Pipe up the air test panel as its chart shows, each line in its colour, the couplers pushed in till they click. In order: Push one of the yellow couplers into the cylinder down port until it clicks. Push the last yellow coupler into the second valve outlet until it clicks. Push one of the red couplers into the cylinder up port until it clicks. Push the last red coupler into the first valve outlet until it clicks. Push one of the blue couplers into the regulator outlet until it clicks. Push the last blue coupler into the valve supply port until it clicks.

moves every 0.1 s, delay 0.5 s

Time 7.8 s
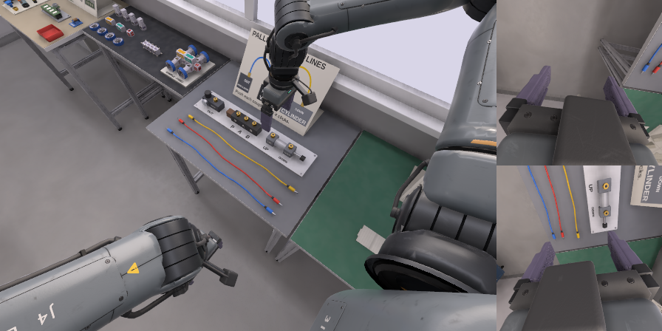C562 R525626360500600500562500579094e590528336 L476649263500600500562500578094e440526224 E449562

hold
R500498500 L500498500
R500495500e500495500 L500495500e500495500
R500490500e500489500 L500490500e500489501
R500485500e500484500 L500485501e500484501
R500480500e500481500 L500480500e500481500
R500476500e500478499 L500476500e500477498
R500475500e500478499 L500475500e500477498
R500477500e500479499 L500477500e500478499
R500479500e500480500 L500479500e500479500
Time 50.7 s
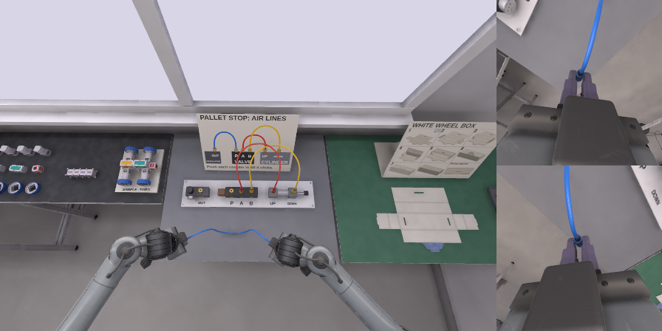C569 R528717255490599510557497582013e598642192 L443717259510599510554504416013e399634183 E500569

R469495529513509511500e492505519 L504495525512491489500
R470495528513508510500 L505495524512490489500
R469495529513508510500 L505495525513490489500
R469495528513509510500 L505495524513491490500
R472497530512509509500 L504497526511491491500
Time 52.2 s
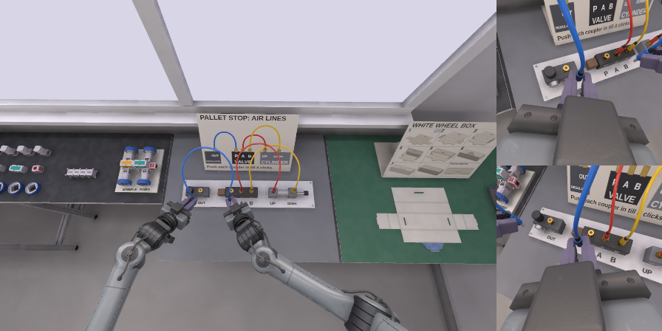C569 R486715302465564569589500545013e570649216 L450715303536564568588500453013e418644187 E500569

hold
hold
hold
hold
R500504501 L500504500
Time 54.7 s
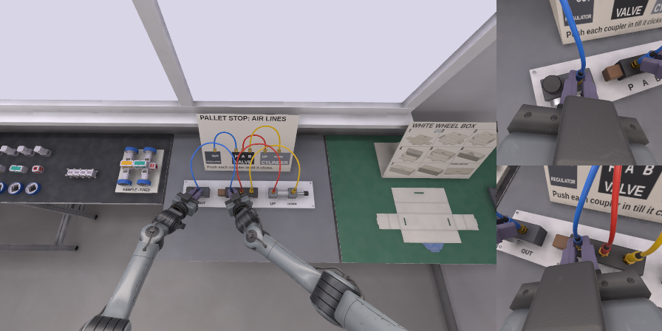C569 R485735313467563571591500542013e555647225 L450735313533563570590500457013e424647202 E500569

R500498499 L500498499
hold
hold
R500500499 L500500499
hold
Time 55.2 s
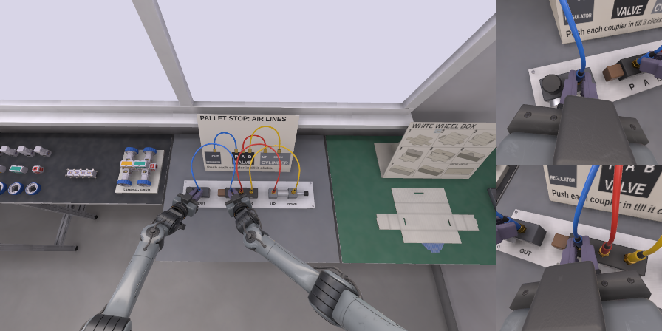C569 R485736313467563571591500542013e555647225 L450736313533563570590500457013e424647203 E500569

hold
hold
hold
hold
hold
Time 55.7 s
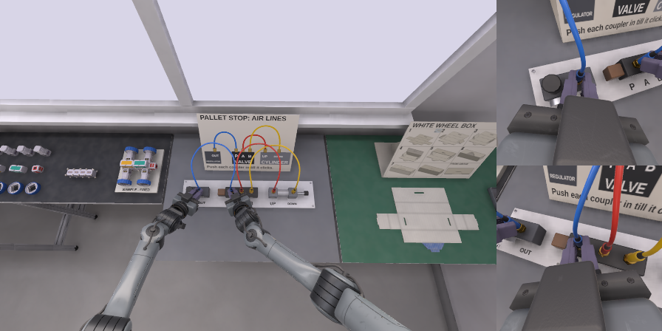C569 R485736313468564569591500542013e556647226 L450736313533564569591500458013e424647203 E500569

hold
hold
R500500499500500500511 L500500499500500500511
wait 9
R501498499 L499498499
R503493494 L497493495
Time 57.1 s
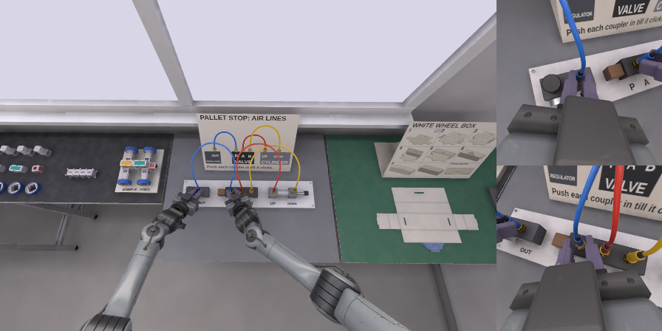C569 R485736313468564569591500542024e556647226 L450736313532564570591500458013e424647203 E500569

R505487487 L494487487
R509480479 L490480478
R512474472500500500527 L488475473500500500527
R514471469 L486471470
R514470469 L486470469
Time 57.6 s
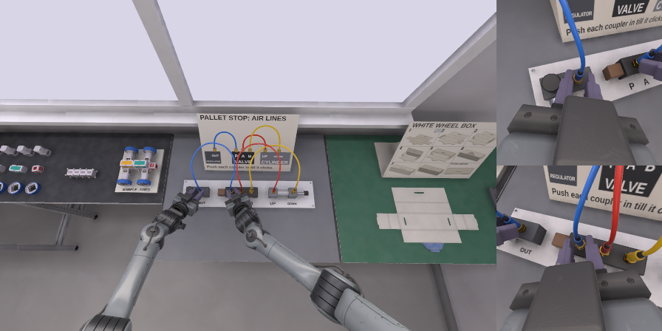C569 R485735313468564569591500542024e557647226 L450735313533564569591500458024e424647202 E500569

R513471471 L486471471
R511476476 L489476476
R508484484 L492483483
R504491491 L495491491
R502496496 L498496497
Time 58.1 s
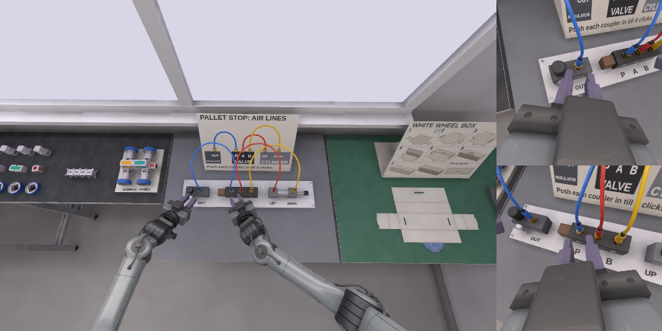C569 R491724301468565569591500542024e572649214 L444724301532564569591500458024e418643186 E500569

hold
R500500501
hold
hold
hold
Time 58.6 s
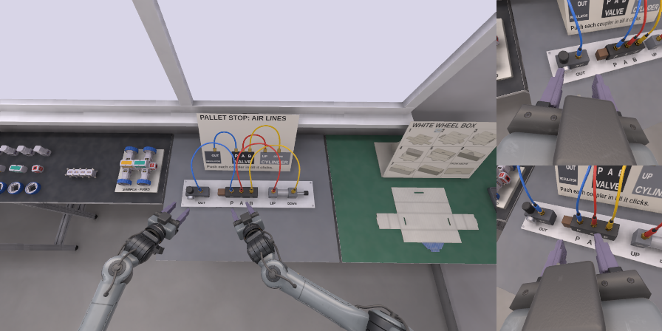C569 R496713290468565569591500542051e583648204 L439712289532564569591500458051e412636172 E500569

hold
hold
hold
hold
hold
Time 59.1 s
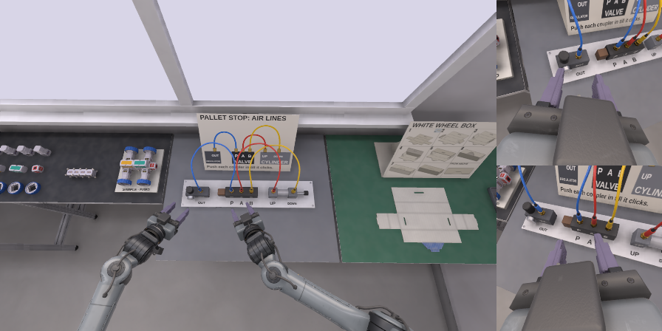C569 R496712289468564569591500542051e583648204 L439712289532564569591500458051e412636172 E500569

hold
hold
hold
hold
hold
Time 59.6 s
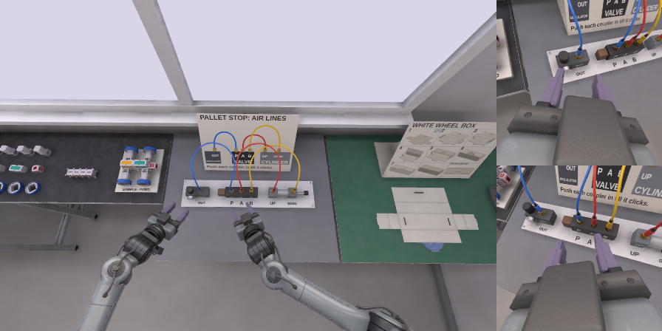C569 R496712289468564569591500542051e583648204 L439712289532564569591500458051e412636172 E500569

done
